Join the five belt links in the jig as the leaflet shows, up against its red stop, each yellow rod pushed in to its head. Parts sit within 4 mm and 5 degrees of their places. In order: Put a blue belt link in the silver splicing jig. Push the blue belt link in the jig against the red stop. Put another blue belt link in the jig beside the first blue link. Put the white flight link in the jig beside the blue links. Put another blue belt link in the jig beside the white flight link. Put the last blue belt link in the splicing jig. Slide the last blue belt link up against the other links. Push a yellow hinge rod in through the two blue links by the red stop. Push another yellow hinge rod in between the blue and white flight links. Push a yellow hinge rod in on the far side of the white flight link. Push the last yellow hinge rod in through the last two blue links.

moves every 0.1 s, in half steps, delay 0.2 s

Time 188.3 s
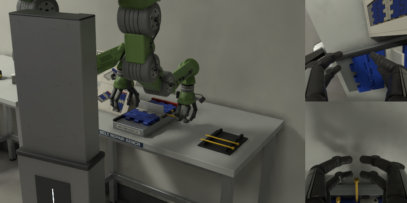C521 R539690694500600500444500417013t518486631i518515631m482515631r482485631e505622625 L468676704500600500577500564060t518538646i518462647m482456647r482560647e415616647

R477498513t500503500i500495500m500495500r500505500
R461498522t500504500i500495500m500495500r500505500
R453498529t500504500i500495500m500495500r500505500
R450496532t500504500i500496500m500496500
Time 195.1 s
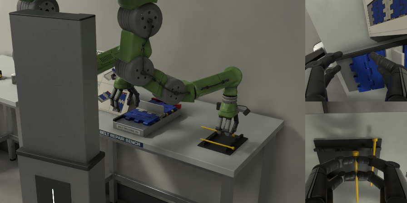C521 R577686650500600500444501417001t518491630i518508630m482508630r482492630e512622606 L468676704500600501577500564060t518538646i518462647m482456647r482560647e415616647

R410502561
R410504561
R413504555
R422504549
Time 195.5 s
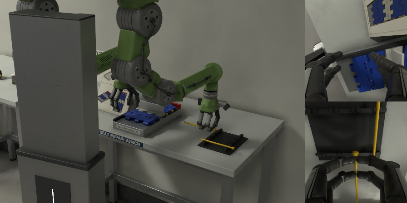C521 R558686663501600500444500417001t518491630i518508630m482508630r482492630e504624607 L468676704500600500577500564060t518538646i518462647m482456647r482560647e415616647

R434504541e487496512
R446506534
R462504523
R481502510
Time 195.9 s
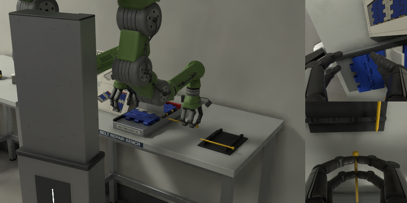C521 R542687674500600500444500417001t518491630i518508630m482508630r482492630e500625609 L468676704500600500577500564060t518538646i518462647m482456647r482560647e415616647

hold
hold
Ri500490493m500492495r500509495
hold
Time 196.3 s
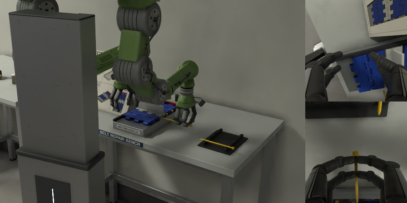C521 R537688677500600500444500417001t518491630i518508630m482508630r482492630e499625610 L467676704500600500577500564060t518538646i518462647m482456647r482560647e415616647

R498500500
R499504512
R497508522
R493506521
